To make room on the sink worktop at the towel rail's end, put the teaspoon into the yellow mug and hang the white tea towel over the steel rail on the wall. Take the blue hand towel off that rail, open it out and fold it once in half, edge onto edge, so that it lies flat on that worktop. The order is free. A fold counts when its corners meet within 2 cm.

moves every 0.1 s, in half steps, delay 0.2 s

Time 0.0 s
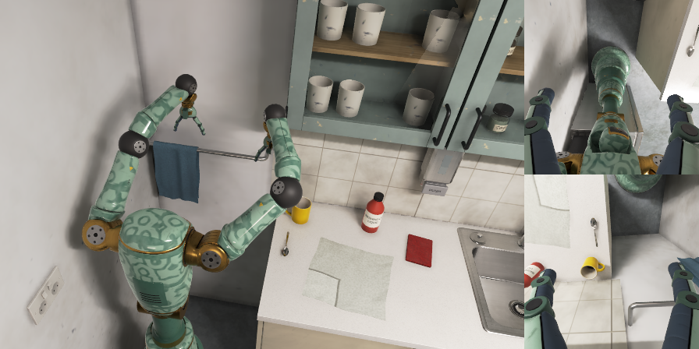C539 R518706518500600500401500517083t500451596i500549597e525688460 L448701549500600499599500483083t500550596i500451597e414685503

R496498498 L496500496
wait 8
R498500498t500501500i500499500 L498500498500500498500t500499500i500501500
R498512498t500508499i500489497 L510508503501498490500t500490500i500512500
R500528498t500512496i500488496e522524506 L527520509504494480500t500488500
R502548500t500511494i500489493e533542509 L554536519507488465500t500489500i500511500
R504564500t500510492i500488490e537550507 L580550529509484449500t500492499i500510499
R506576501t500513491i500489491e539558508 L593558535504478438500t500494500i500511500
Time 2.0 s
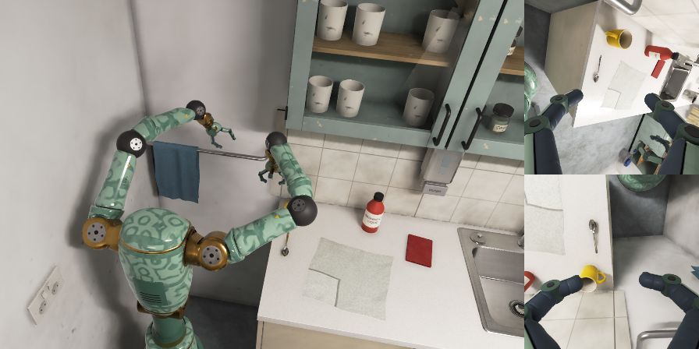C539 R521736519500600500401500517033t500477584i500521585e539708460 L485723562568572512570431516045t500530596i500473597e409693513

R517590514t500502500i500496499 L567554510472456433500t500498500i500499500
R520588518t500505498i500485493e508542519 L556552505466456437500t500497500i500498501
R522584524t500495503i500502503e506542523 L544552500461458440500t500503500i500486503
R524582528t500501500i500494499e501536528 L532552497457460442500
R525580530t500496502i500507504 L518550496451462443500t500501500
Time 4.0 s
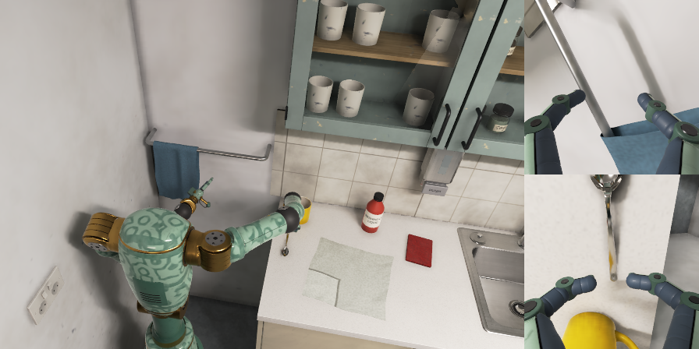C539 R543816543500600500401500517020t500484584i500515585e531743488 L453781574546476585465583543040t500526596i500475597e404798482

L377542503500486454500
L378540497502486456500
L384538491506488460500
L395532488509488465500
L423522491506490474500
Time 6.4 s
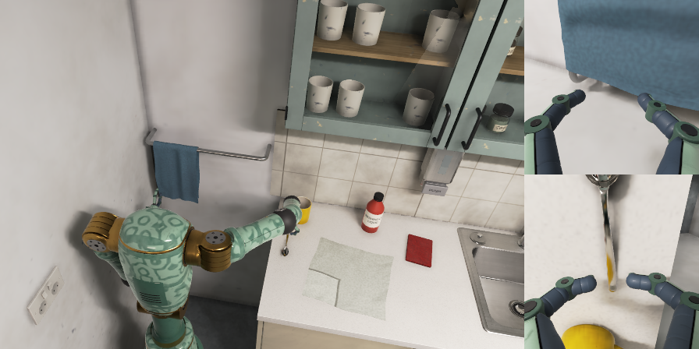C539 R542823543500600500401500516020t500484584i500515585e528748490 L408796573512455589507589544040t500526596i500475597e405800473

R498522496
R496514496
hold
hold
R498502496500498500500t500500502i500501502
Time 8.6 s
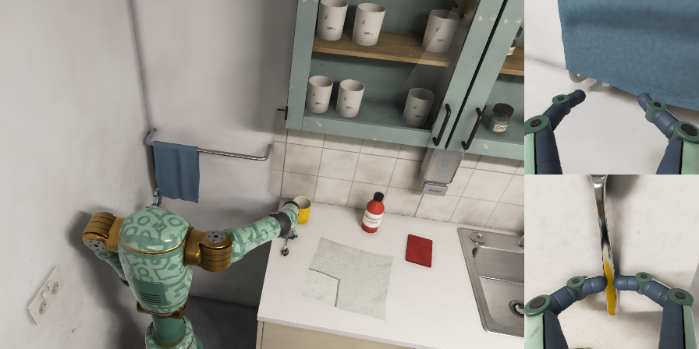C539 R542827544500600500401500516004t500491583i500506584e526752491 L408796573512455589507589544040t500526596i500475597e405800473

R498486498t500507496i500490493
R498478498t500507496i500490494
R496468496508500499500t500504497i500495498
R497460494516500495500t500504498i500497500e535458473
R499448492523500494500t500504497e538446461
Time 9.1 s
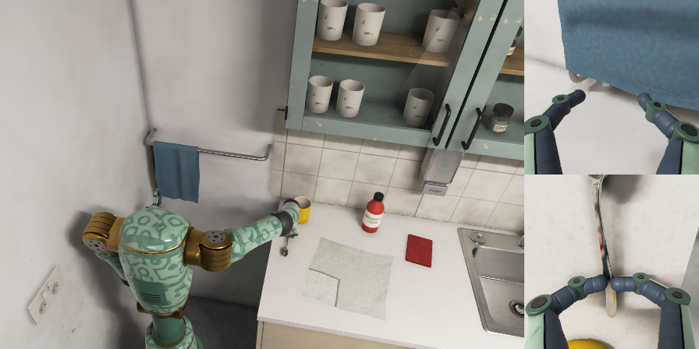C539 R542823544500600503401500516002t500492584i500504583e529748489 L408796573512455589507589544040t500526596i500475597e405800473

R497438492531502495500e543456446
R498434496535502495500t500505496i500496499e540472439
R502432502535502493500
R507426513541506490500
R512418521545510488500
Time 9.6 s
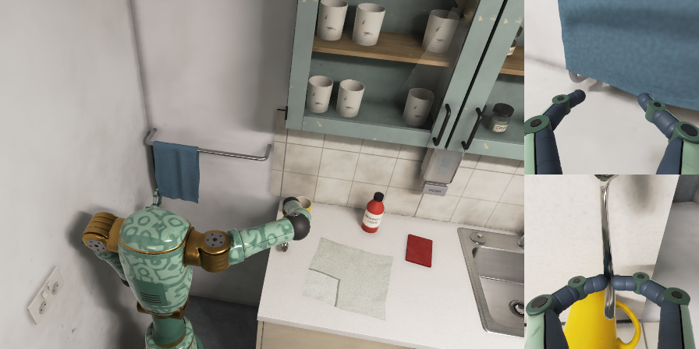C539 R544805544507594534402501518002t500492585i500505584e540737474 L408796573512455588507589544040t500526596i500475597e405801473

R514414523547510488500
R516412526549510486500
R516414526549512486500
R516420528547510486500
R519432538543510486500
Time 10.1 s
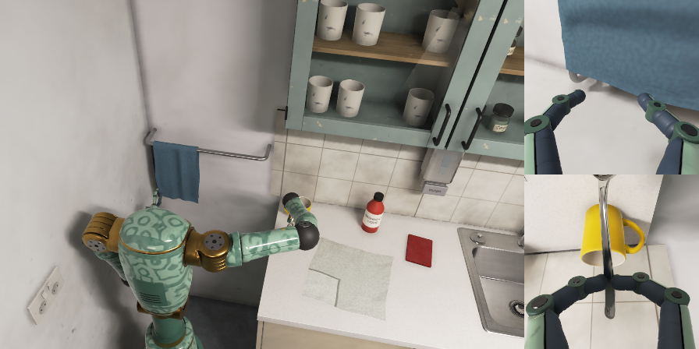C539 R548784551521571567404502528002t500492584i500505584e544734462 L408796573512455588507589544040t500526596i500475597e405801473

R522448548539508490500
R525464560531506493500
R526478571523504494500
R525490573519502494500
R524496566514502495500
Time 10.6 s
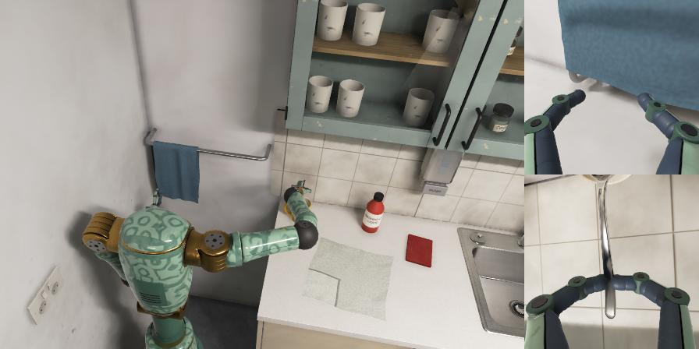C539 R556770569532541585406500535002t500492584i500505584e542736469 L408796573512455589507589544040t500526596i500475597e405801473

R518498550510502497500e473512556
R509498529508502497500e480510540
R503496510
hold
hold
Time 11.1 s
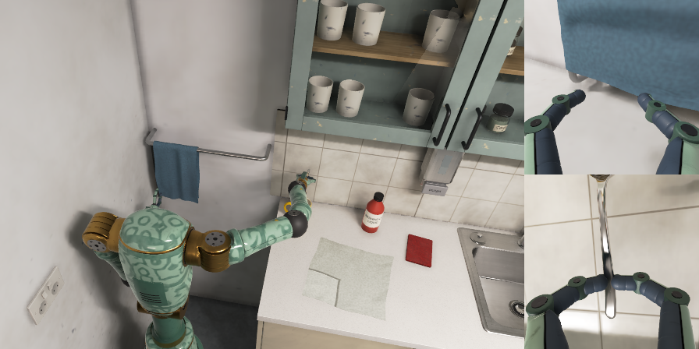C539 R560770579534534588407500536002t500492584i500505584e537739480 L408796573512455589507589544040t500526596i500475597e405801473

R496498498
R496500498
R496506498i500497500
R496516496
R496532496
R496546496
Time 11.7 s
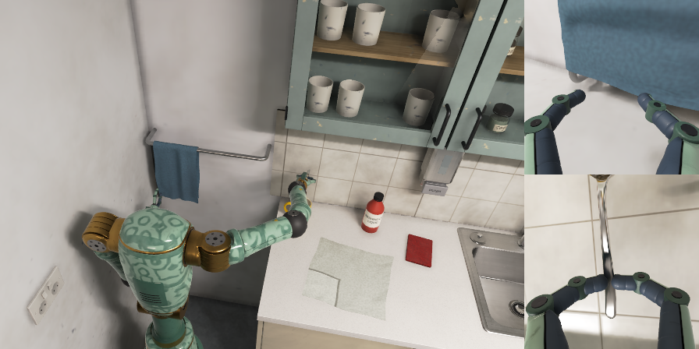C539 R560772579534534588407500536002t500492584i500505585e536740480 L408796573512455589507589544040t500526596i500475597e405801473

R496550496t500505496i500495498
R496550496
R496552498
R496552498
R496548498
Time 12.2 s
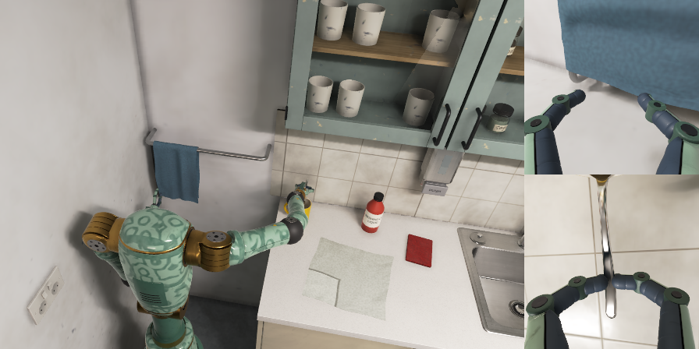C539 R560787578534534588407500536002t500492584i500505585e533750482 L408796573512455589507589544040t500526596i500475597e405801473

R498544498
R498532496
R496520496
hold
R496500498
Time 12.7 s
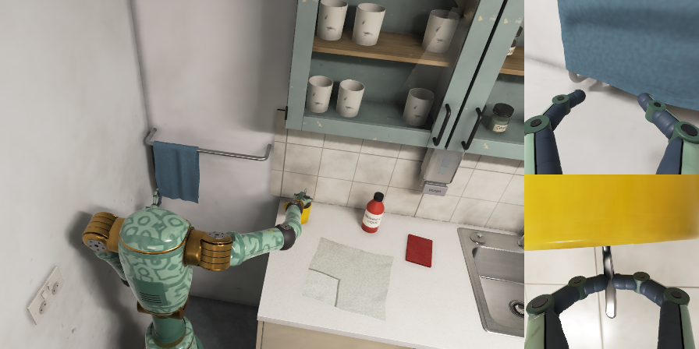C539 R560798578534534588407500536002t500492584i500505585e529759484 L408796573512455589507589544040t500526596i500475597e405801473

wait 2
Ri500496498
Rt500501502i500501504
Rt500487511i500515512
Rt500471514i500533514
Rt500463509i500540507
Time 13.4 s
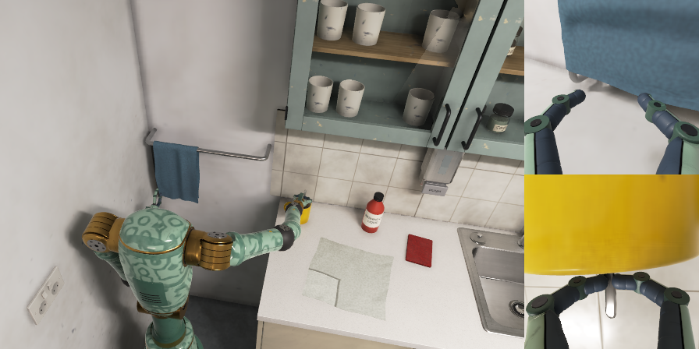C539 R560798578534534588407500536007t500490588i500508589e529760484 L408796573512455589507589544040t500526596i500475597e405801473

Rt500471502i500531501
Rt500484498i500517497
Rt500493498i500507498
hold
R496496496
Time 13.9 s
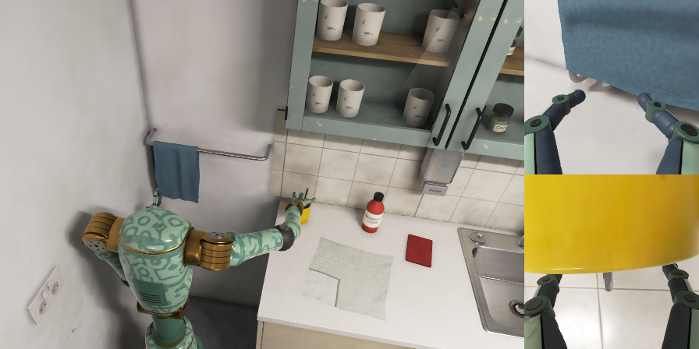C539 R560798578534534588407500536083t500452597i500547597e529760484 L408796573512455589507589544040t500526596i500475597e405801473

R493492487
R488488475
R482482456502496500500
R478474438504494502500
R477472426500498500500
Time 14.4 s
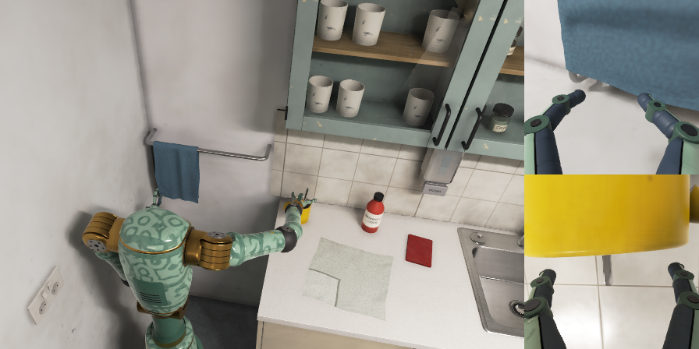C539 R558796573533534588406500535083t500450596i500549597e534758477 L408796573512455589507589544040t500526596i500475597e405801473

R481476422496508500500t500504500i500494500
R490484433491522515500t500513500i500488500
R499490446487534531500i500488500
R507496450483542537500t500511500i500489500
R511500449480544540500t500507500i500489500
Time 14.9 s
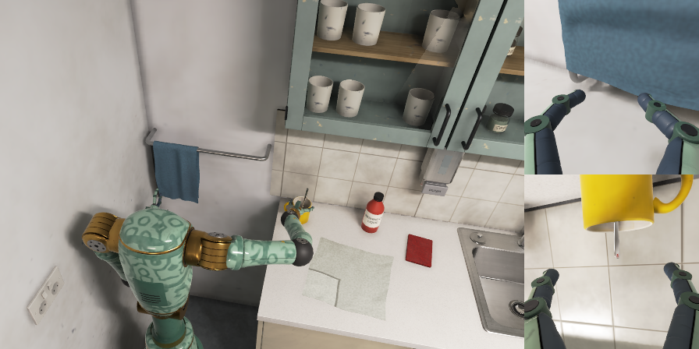C539 R555791555540543581413491548067t500461597i500539597e542750461 L408796573512455588507589544040t500526596i500475597e405801473

R515502449480544542500t500505500i500489500
R517502447482546543500t500504500i500496500
R519502447482546541500t500505500i500496500
R519502447480544540500t500506500
R519502447480544540500t500499500i500492499
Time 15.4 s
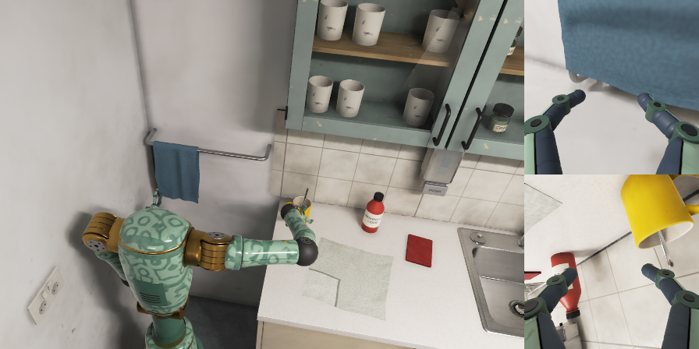C539 R559793542547570554444476579049t500469597i500528597e544745457 L408796573512455588507589544040t500526596i500475597e405801473

R519502447480546542500t500501500i500498500
R519502449480546542500t500502500i500497500e500488500
R518506451482544541500t500510499i500491498e500492504
R516510455482544539500t500503500i500502500e499498510
R514516457483540537500
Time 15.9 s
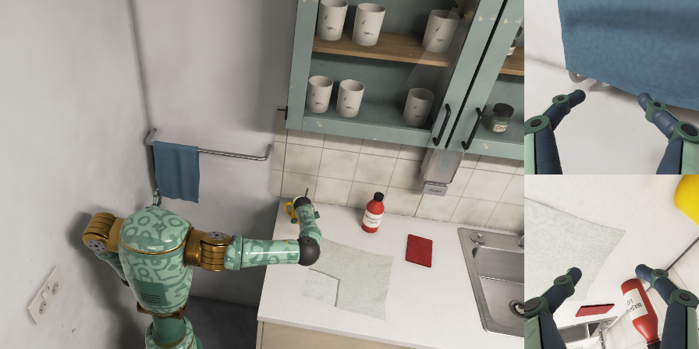C539 R565794527530593521493480598040t500473597i500523597e544742456 L408796573512455589507589544040t500526596i500475597e405800473

R512530453487530527500t500497500
R511546449492522519500
R508552453493518515500
R506550460493514513500
R501538472495510510500
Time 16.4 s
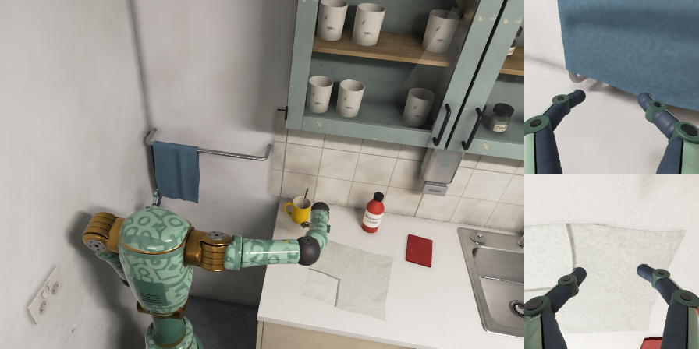C539 R569803514507600503526495596040t500474596i500525597e544744455 L408796573512455588507589544040t500526596i500475597e405801473

R499524484497508506500
R499510492
hold
hold
R496502498
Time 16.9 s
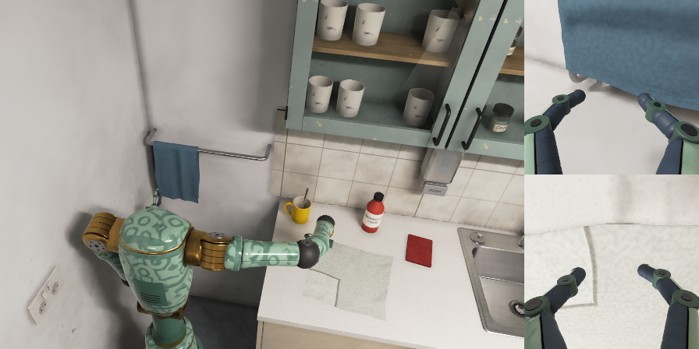C539 R570811509500600500534500594040t500474596i500525597e544746456 L408796573512455589507589544040t500526596i500475597e405801473

R496508498
R496516500
R494522499
R492528499
R492532499
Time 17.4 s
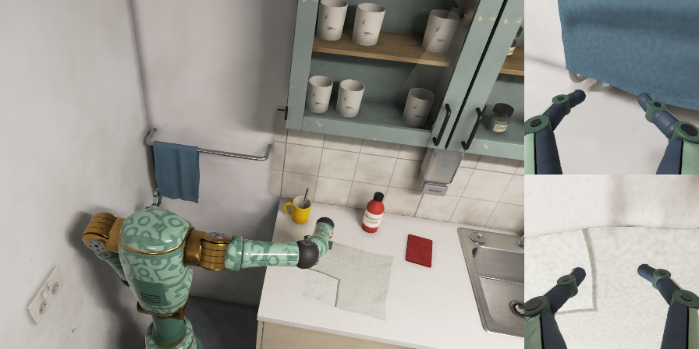C539 R569815509500600500534500594040t500474596i500525597e544747457 L408796573512455589507589544040t500526596i500475597e405801473

R492530499
R494526499
R494518499
R496510500
hold
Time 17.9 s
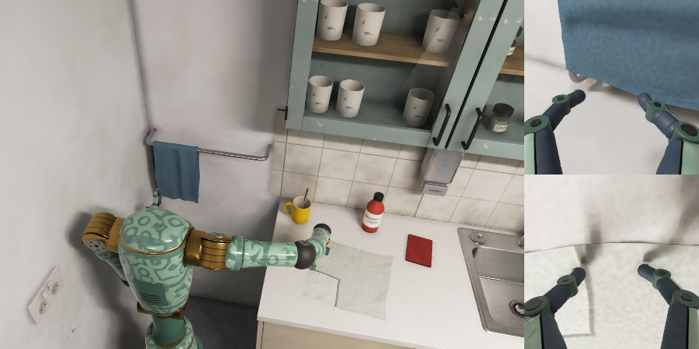C539 R568823510500600500534500594040t500474596i500525597e542751459 L408796573512455589507589544040t500526596i500475597e405801473

hold
Rt500505500i500495500
hold
Rt500505500
Rt500505500i500495500
Rt500505500i500495500
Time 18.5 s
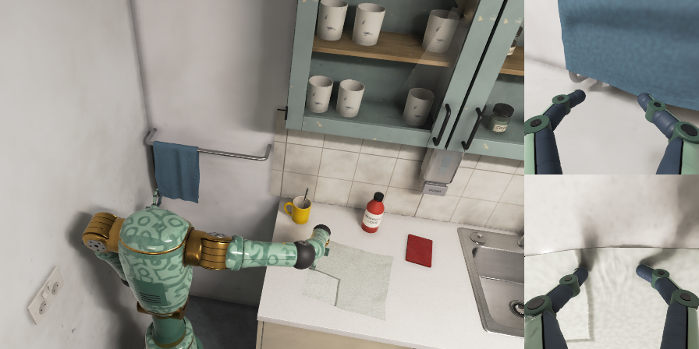C539 R568824510500600500534500594033t500478596i500522597e542751460 L408796573512455589507589544040t500526596i500475597e405801473

Rt500505500i500495500
Rt500505500i500495500
Rt500505500i500495500
R496500498t500505500i500495500
Rt500505500i500495500
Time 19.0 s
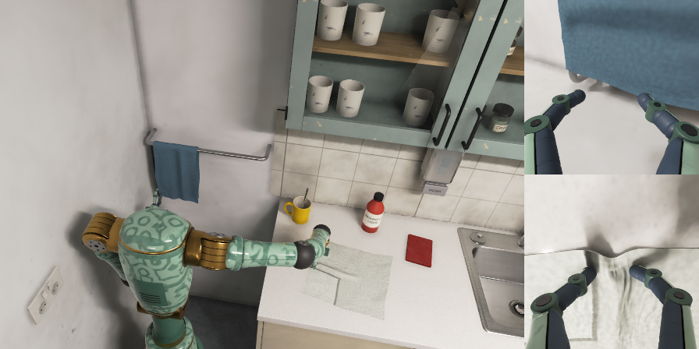C539 R568824510500600500534500594022t500484596i500517597e542751460 L408796573512455589507589544040t500526596i500475597e405801473

Rt500505500i500495500
Rt500505500i500495500
Rt500505500i500495500
Rt500505500i500495500
Rt500505500i500495500
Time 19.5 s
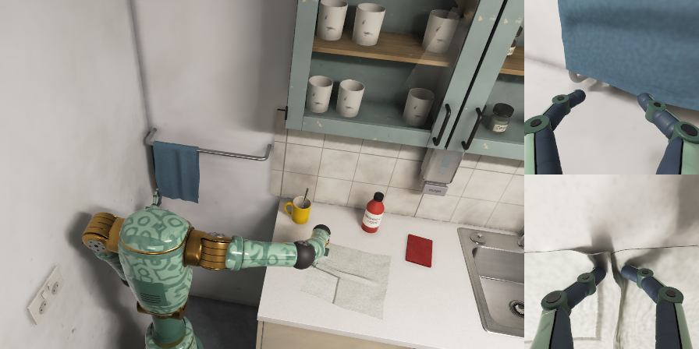C539 R568824510500600500534500594008t500492596i500511597e542751460 L408796573512455589507589544040t500526596i500475597e405801473

R498500498t500505500i500495500
Rt500505500i500494500
Rt500506499
Rt500502499i500496499
Rt500517489i500476485
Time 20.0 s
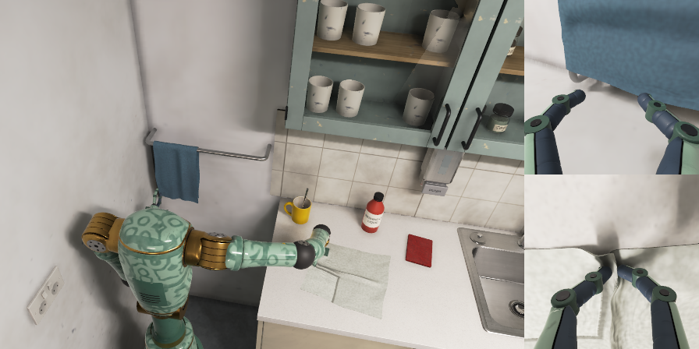C539 R568823510500600500534500594003t500495598i500509598e542751460 L408796573512455589507589544040t500526596i500475597e405801473

Rt500528476i500463464
Rt500533465i500461447
Ri500461448
Ri500461449
hold
Rt500532467
Ri500461450
hold
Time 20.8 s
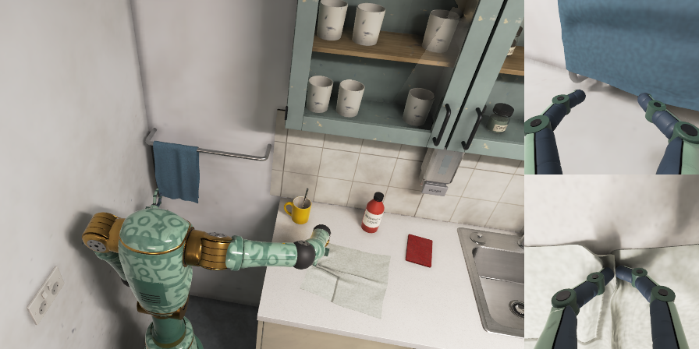C539 R568824510500600500534500594000t500497596i500508596e542751460 L408796573512455589507589544040t500526596i500475597e405801473

R496498498
R496490498
R498478498
R498462498
R496446500
R494436499502498498500
R490432499505494492500
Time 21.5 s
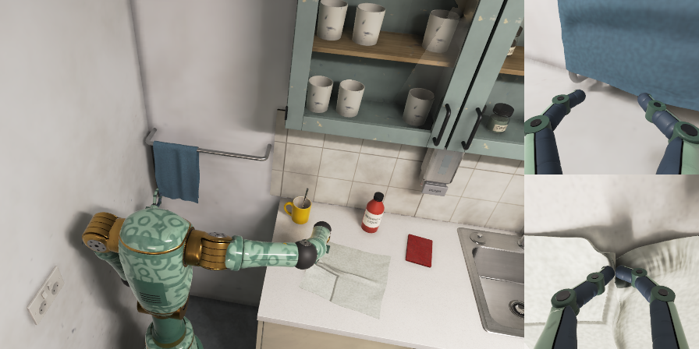C539 R568816510500600500534500594000t500497596i500508596e543748457 L408796573512455589507589544040t500526596i500475597e405801473

R482416502512484481500
R475398506521476472500
R471388505523472466500
R467384505523470464500
R465382509523470464500
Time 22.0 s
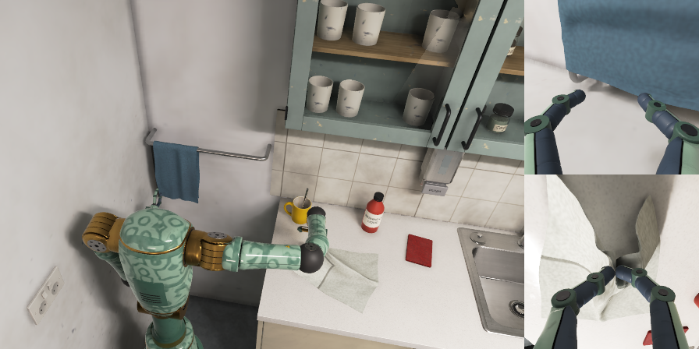C539 R563788512522596518512479597000t500497596i500508596e545737444 L408796573512455588507589544040t500526596i500475597e405801473

R463382511525470464500
R455382514523472466500
R448386519521472468500
R446394521523472466500
R442402523523470466500t500531468
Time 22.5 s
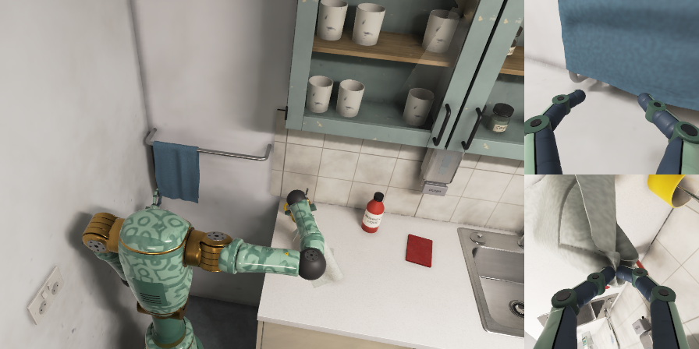C539 R552756517542578546476461589000t500498595i500508597e544731435 L408796573512455589507589544040t500526596i500475597e405801474

R433406528523470466500
R427406531523472466500i500460449
R422404535523472466500
R420404537523472466500t500530469e501502572 Le500500504
R420406535523472468500
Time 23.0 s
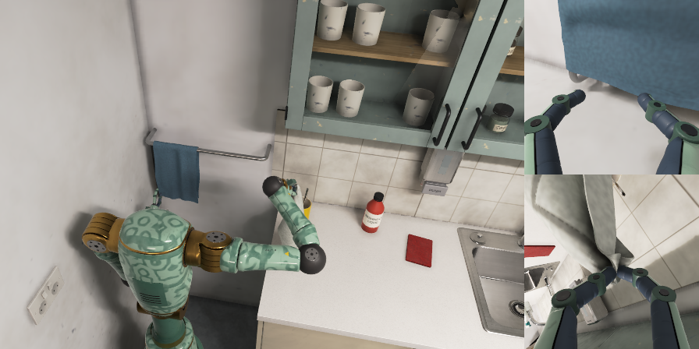C539 R535732525547552571443457570000t500499595i500508596e545732444 L408796573512455589507589544040t500526596i500475597e405801474

R420404535523474468500
R422406537521474468500
R422406537521472466500t500529470i500461450
R426414541523470466500
R433420548525470466500
